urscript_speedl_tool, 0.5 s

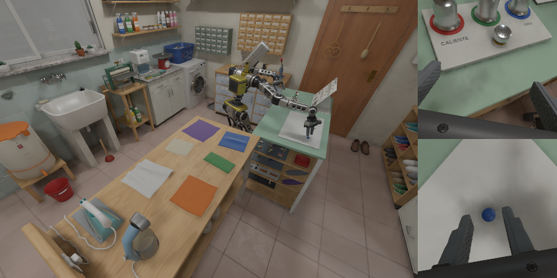R 868 895 1190, 13 96 -25, -90 0 -44, 37. L 872 845 2015, 34 63 -70, -90 0 -43, 110. Base. Camera 1797, 0 63 78, 100 -1 0

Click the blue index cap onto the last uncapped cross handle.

speedl(in_tool([-0.011, -0.002, 0.048, 0.00, 0.00, 0.00]), a=5) # right
rq_move(191) # right
speedl(in_tool([0.000, 0.000, 0.000, 0.00, 0.00, 0.00]), a=5) # left
rq_move(0) # left
set_base([0.000, 0.000, 0.000])
